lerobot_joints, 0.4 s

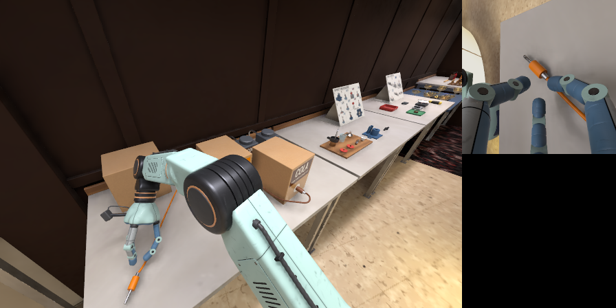R joints -23 38 68 29 94 45, 391 317 56, -63 32 -71, 64 -32 -70, 26, tips 0 -21 147, 18 10 146, -18 10 147. Torso joints 154. Base. Camera 63 174 564, 76 -34 -55, -41 -91 0
{"j1.pos": -23.2, "j2.pos": 38.4, "j3.pos": 68.0, "j4.pos": 28.5, "j5.pos": 93.9, "j6.pos": 44.7, "grip.pos": 18, "thumb_x.pos": 0.0, "thumb_y.pos": -20.7, "thumb_z.pos": 146.9, "index_x.pos": 18.0, "index_y.pos": 10.1, "index_z.pos": 146.1, "middle_x.pos": -18.2, "middle_y.pos": 10.4, "middle_z.pos": 147.1, "t1.pos": 154.0, "forward.pos": 0.0, "left.pos": 0.0, "turn_left.pos": 0.0}

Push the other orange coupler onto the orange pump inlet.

{"j1.pos": -23.7, "j2.pos": 38.9, "j3.pos": 69.4, "j4.pos": 28.5, "j5.pos": 92.1, "j6.pos": 43.9, "grip.pos": 18, "thumb_x.pos": 0.0, "thumb_y.pos": -21.6, "thumb_z.pos": 146.7, "index_x.pos": 18.0, "index_y.pos": 10.0, "index_z.pos": 146.1, "middle_x.pos": -18.1, "middle_y.pos": 10.3, "middle_z.pos": 147.2, "t1.pos": 154.0, "forward.pos": 0.0, "left.pos": 0.0, "turn_left.pos": 0.0}
